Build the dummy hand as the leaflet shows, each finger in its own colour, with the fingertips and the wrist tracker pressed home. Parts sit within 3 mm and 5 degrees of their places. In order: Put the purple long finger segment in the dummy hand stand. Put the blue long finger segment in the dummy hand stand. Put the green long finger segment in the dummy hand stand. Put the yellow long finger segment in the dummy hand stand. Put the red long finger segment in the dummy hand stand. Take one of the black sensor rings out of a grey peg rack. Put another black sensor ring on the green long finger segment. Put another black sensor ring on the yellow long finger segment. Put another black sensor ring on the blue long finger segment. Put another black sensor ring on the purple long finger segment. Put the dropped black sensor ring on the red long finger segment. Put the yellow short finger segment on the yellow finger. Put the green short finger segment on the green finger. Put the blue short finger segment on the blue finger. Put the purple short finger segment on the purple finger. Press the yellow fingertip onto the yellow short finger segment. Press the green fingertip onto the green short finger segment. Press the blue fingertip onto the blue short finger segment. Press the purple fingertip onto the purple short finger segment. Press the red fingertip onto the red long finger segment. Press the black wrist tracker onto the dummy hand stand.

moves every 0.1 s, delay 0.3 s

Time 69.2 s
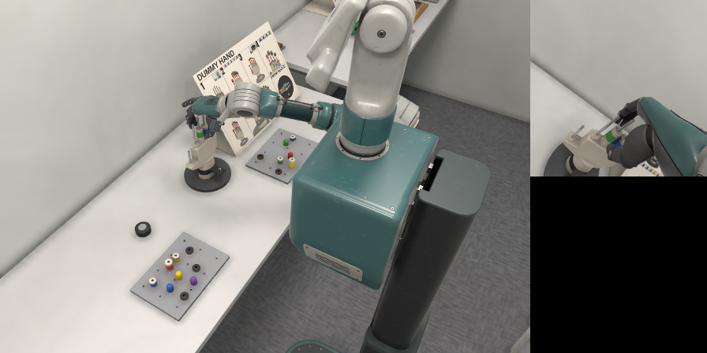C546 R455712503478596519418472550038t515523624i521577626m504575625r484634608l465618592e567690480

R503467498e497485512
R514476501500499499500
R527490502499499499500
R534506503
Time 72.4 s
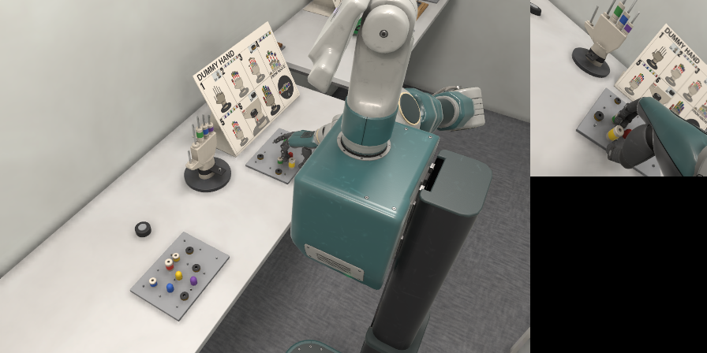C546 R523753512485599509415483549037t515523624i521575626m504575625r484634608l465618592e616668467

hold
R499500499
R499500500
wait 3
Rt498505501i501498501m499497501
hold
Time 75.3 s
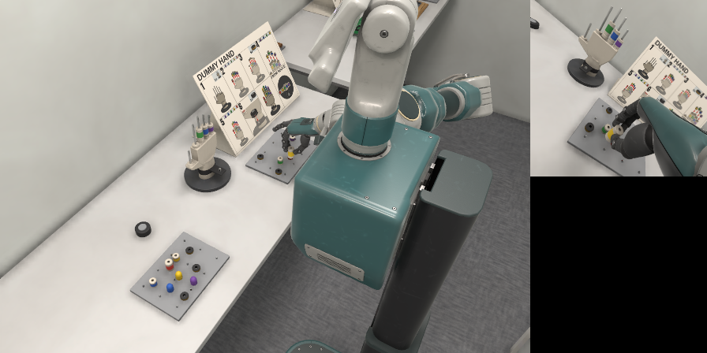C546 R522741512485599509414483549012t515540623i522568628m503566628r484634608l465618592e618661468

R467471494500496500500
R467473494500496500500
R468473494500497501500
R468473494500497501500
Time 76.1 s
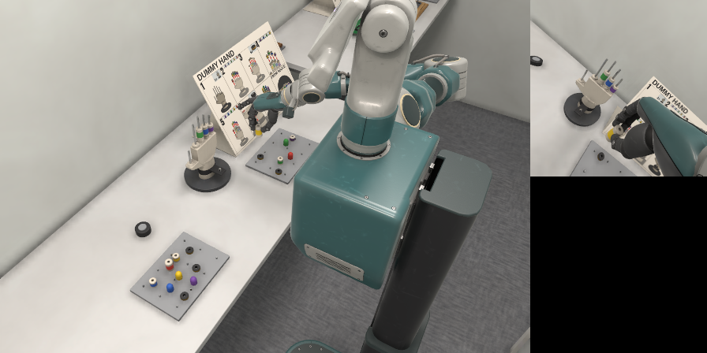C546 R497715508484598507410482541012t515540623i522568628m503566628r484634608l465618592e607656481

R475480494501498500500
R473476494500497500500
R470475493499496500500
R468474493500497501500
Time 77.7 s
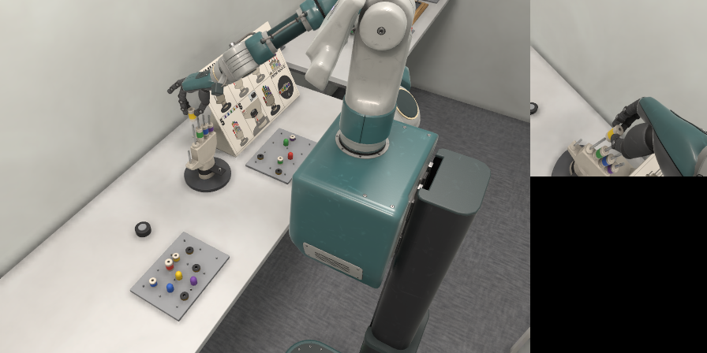C546 R452693499483598505406482531012t515540623i522568628m503566628r484634608l465618592e555609498

hold
hold
R500499498
hold
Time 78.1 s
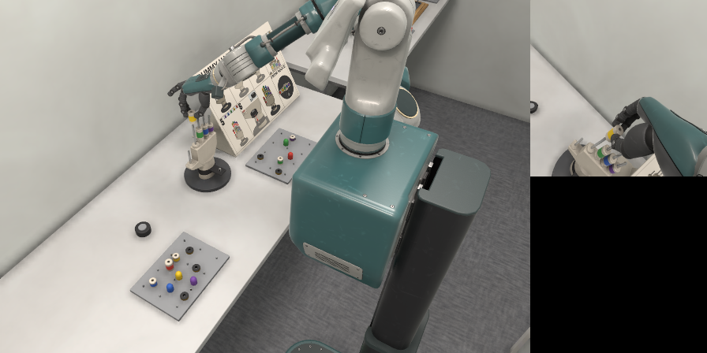C546 R452695499483598505406482531012t515540623i522568628m503566628r484634608l465618592e554611498

hold
R501499498
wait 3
R500500498501499501500
R500501498502499502500
R500503497502500503500
R500505497502500504500e504511502
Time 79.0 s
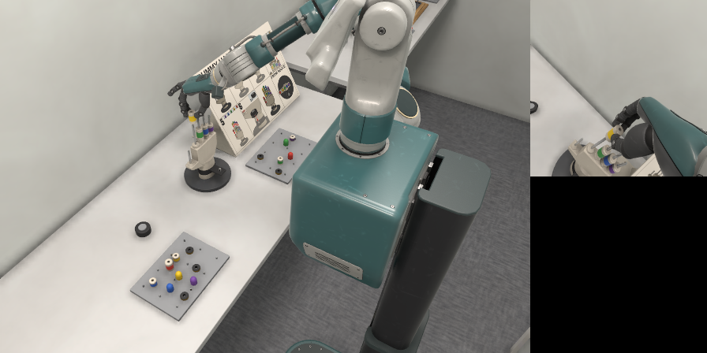C546 R452695499483598505406482530012t515540623i522568628m503566628r484634608l465618592e554611498

R500506497
R501506498
R500506498e497501500
R501506499
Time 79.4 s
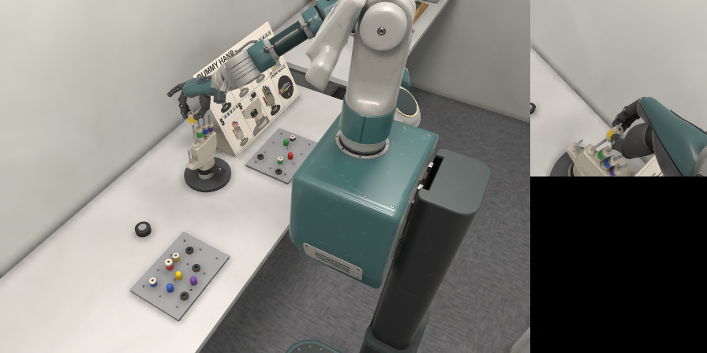C546 R452697499479597508407477529012t515540623i522568628m503566628r484634608l465618592e556614499

R500504499e496498500
R501502498
R500501498
hold
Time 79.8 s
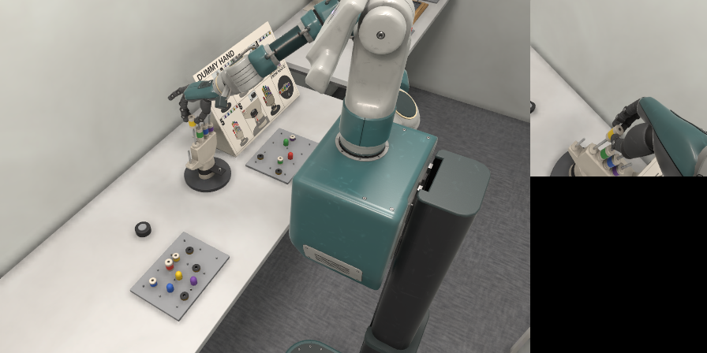C546 R452699499478597508407477529012t515540623i522568628m503566628r484634608l465618592e555616499

hold
hold
R501500499e498498499
R501502499
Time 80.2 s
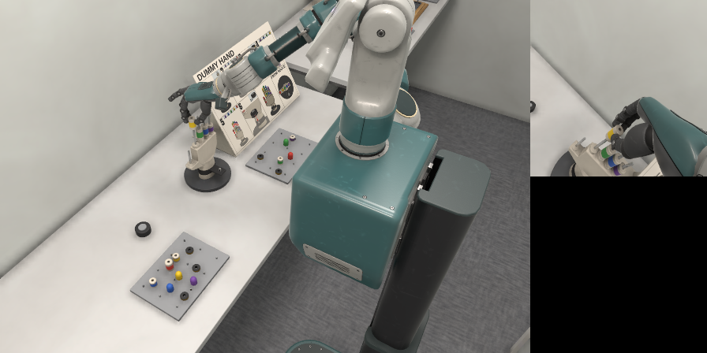C546 R452700499478597508407477529012t515540623i522568628m503566628r484634608l465618592e554615499

R501504499e496499500
R501506499
R501508499e496503501
R501510499
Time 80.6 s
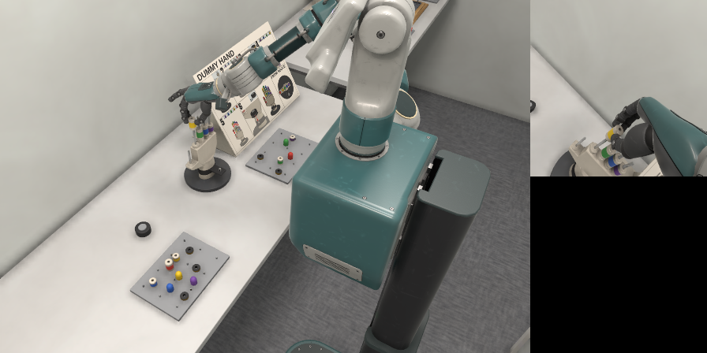C546 R452701499478597508407477529012t515540623i522568628m503566628r484634608l465618592e554615499

R501511499e495506501
R501510499
R501510498e495505501
R501510498
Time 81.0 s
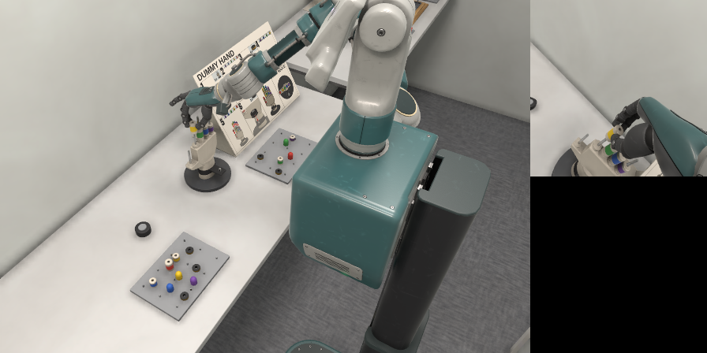C546 R452705499478597508407477529012t515540623i522568628m503566628r484634608l465618592e552616499

R500510498e494504500
R500509498e493503500
R500508498e492500499
R501507498e491499499
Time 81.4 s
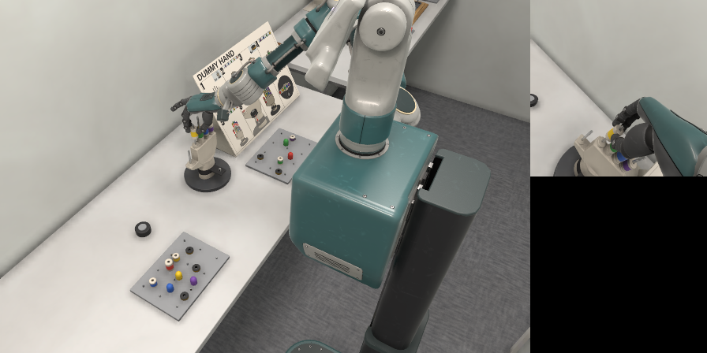C546 R452709499478597508407477529012t515540623i522569628m503566628r484634608l465618592e550618500

R501506498e492499499
R500504499e493499499
R500504499
R500502499e496500500
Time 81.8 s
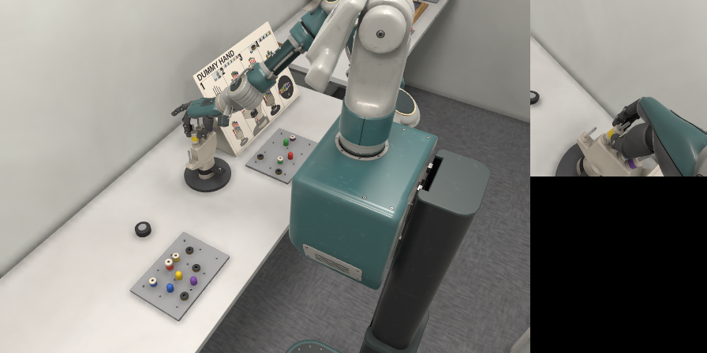C546 R452713499478597508407477529012t515540623i522569628m503567628r484634608l465618592e547618499

hold
hold
hold
hold
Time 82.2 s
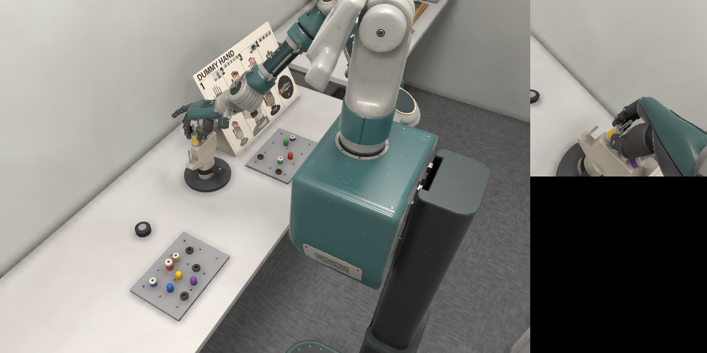C546 R452715499478597508407477529012t515540623i522569628m503566628r484634608l465618592e545617499

Rt503495500i500504500m500503500
Rt506496499
Rt507497499
Rt501495500i500502500m500503500
Rt497492501i499502499m501503499
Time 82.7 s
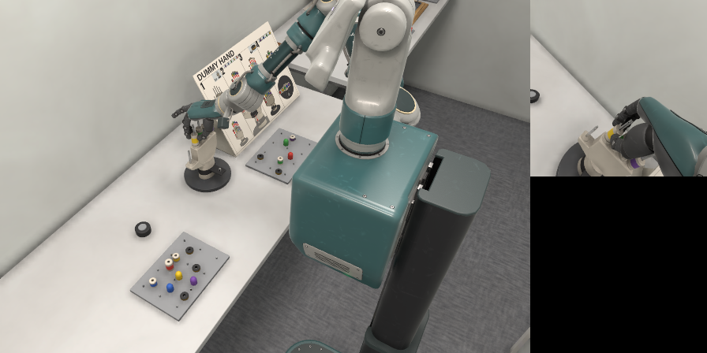C546 R452715499478597508407477529015t516539623i522570628m503568628r484634608l465618592e544617499

Rt495491502i499502500
Rt496491502i499502500m501503500
Rt497493501i500502499m500503499
Ri500502499
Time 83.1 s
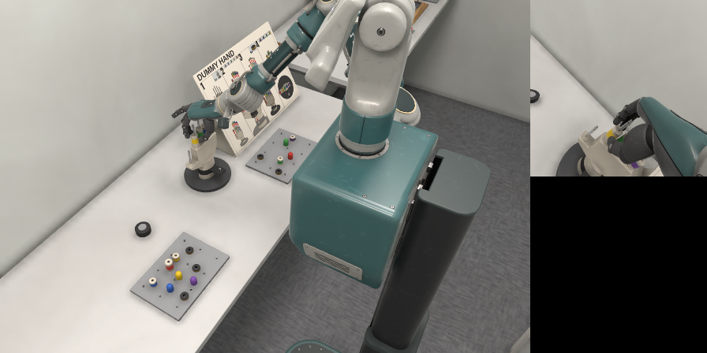C546 R452715499478597508407477529025t519532623i521573627m503571627r484634608l465618592e544617499

Rt499497500m500503499
Rm500502499
Rm500501499
Rm500499499
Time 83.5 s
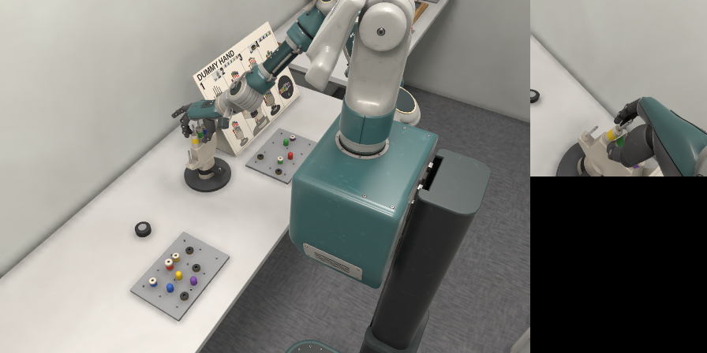C546 R452715499478597508407477529035t515524624i521575626m504574627r484634608l465618592e544617499

R499496498
R498492498
R498485499
R499479499
R500472499
R500468499
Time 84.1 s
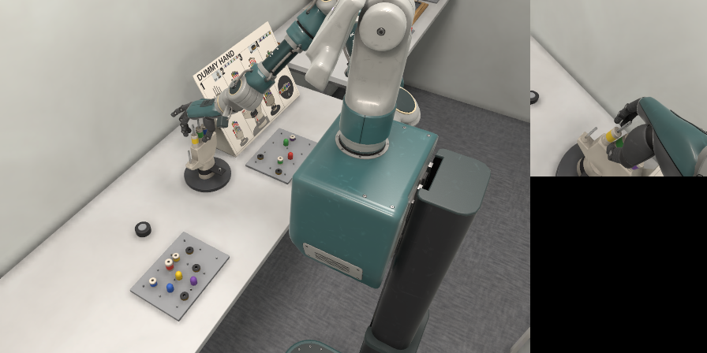C546 R451714499478597508407477529038t515523624i521576626m504575625r484634608l465618592e544616499

R500470499
R500476498e501478491
R501484498
R501490499
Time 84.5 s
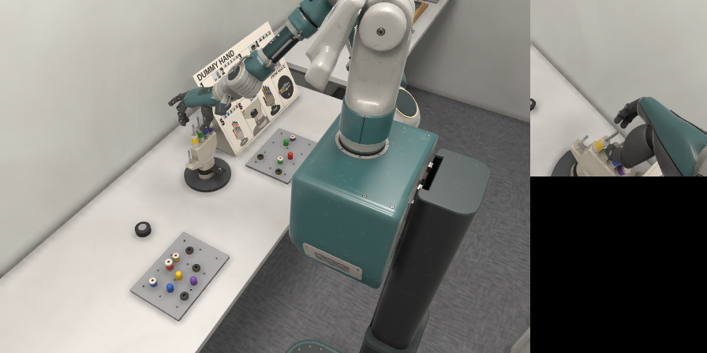C546 R451705499478597508407476529038t515523624i521576626m504575625r484634608l465618592e546607496

hold
hold
hold
hold
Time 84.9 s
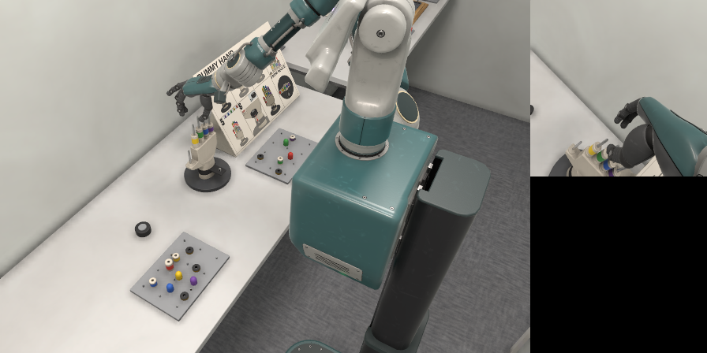C546 R451696499478597508407477529038t515523624i521576626m504575625r484634608l465618592e546600493

hold
Re505508504
Re512515508
Re515520509
Re515521509
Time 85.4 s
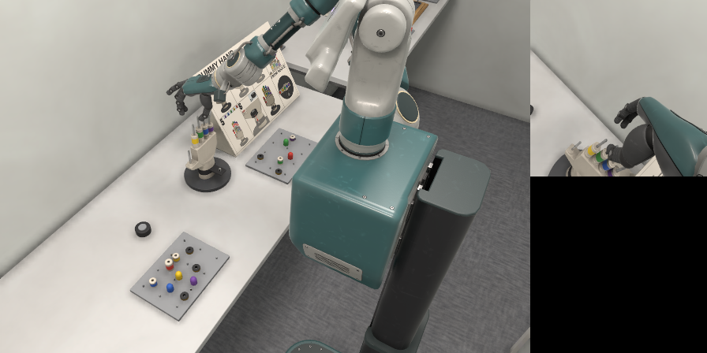C546 R451695499478597508407477529038t515523624i521576626m504575625r484634608l465618592e546599493

Re515523508
Re515524508
Re514526507
Re514526506
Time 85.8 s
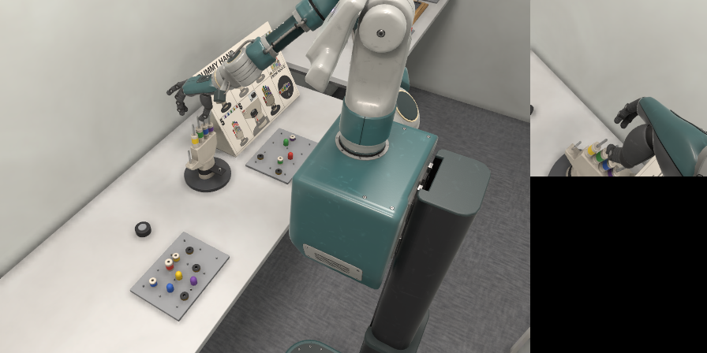C546 R451695499478597508407477529038t515523624i521576626m504575625r484634608l465618592e552606497

Re513526505
hold
Re504508501
hold
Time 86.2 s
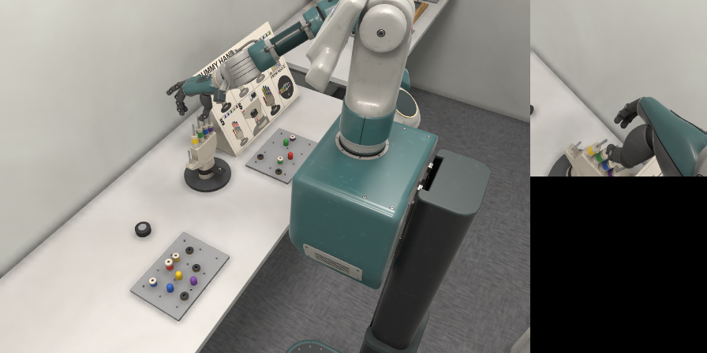C546 R451695499478597508407477529038t515523624i521576626m504575625r484634608l465618592e558617499

hold
hold
Rm500504500
Rm500505501
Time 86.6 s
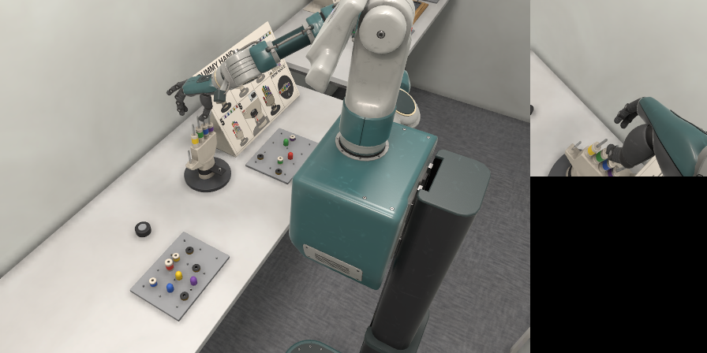C546 R451695499478597508407477529038t515523624i521576626m504575625r484634608l465618592e560621500

Rm501505501
Rm501505501
Rm501506500
Rm500506500
Rm500506500
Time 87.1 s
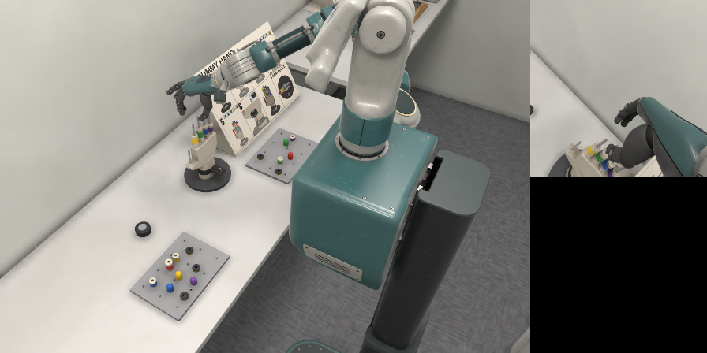C546 R451695499478597508407477529040t515523624i521576626m504579626r484634608l465618592e560621500

Rm500506500
Rm500506500
Rm500506500
Rm500506500
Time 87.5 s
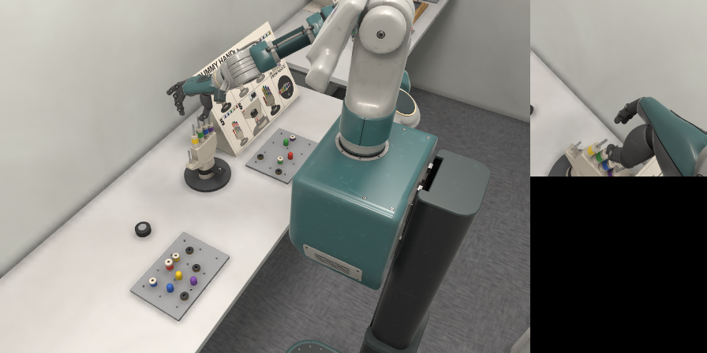C546 R451695499478597508407477529044t515523624i521576626m505586626r484634608l465618592e560621500

Rm500506500
Rm500506500
R503500497m500506499
R507502496m500506499e505499500
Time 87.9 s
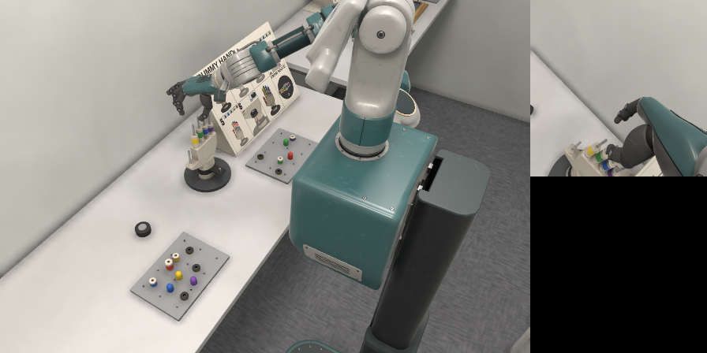C546 R451695499478597508407477529047t515523624i521576626m505594626r484634608l465618592e560621500

R514504493499501500500m500506499e510498499
R519505490498501500500m500506499e514498498
R526508488497501500500m500506499e521500498
R531509487496501500500m500506499e525501497
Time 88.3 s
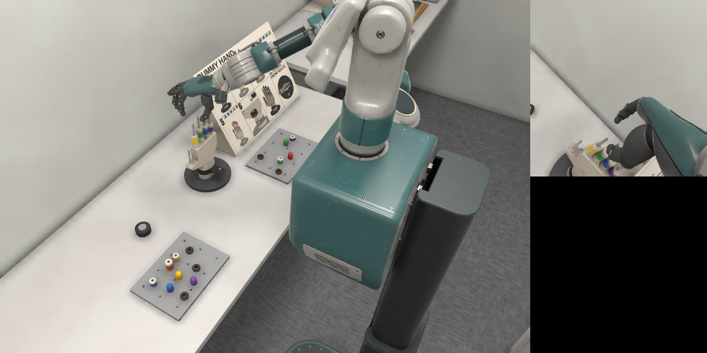C546 R452696499478597508407477529051t515523624i521576626m505601626r484634608l465618592e561621500

R535512486495502500500m500506499e529503495
R536513484495502500500m500506498
R537513483496501500500m500506498
R538514483496501500500m500506498
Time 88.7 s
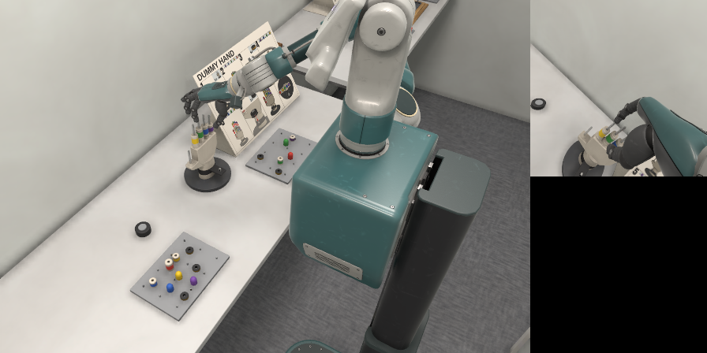C546 R461698495478597505408478531054t515523624i521576626m505608625r484634608l465618592e569621499

R537514484496501500500m500506498
R535513483495501500500m500506498
R533514481496501499500m500506498
R528515479m500505498
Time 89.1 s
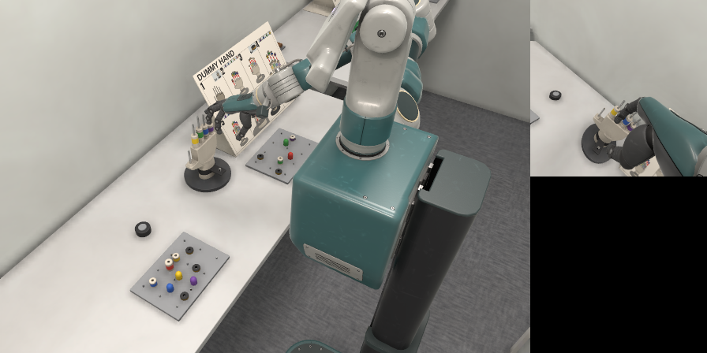C546 R479705488478597498409480535059t515523624i521576626m505617622r484634608l465618592e587630495

R510513477501499499500m500505497e514527483
R493512475504498499500m500505497
R484510476506497499500t500501500m500504499
R482511478507497499500m500502500e484533501
